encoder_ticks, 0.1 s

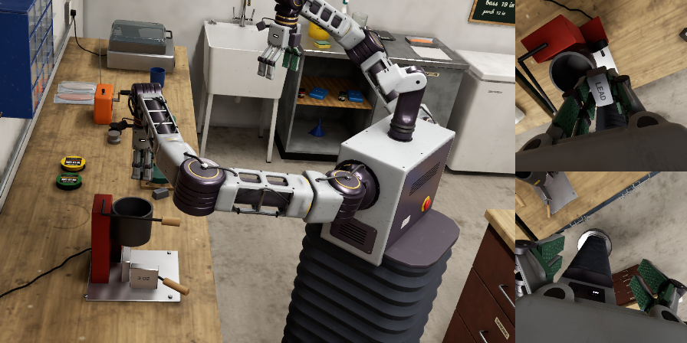R joints 122 17 -74 85 -59 115 -101, 430 15 625, 0 0 -100, 0 -100 0, 112. L joints 101 57 -93 89 96 -96 68, 616 355 337, 0 0 -100, 59 -81 0, 32. Torso joints 509. Camera -470 1454 1231, 47 -74 -49, -79 -59 14
3435,2244,1204,3014,1377,3358,900,112,3198,2697,991,3055,3138,953,2822,32,509

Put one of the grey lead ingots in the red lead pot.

3434,2245,1204,3016,1376,3358,901,112,3198,2744,984,3083,3134,958,2808,18,509
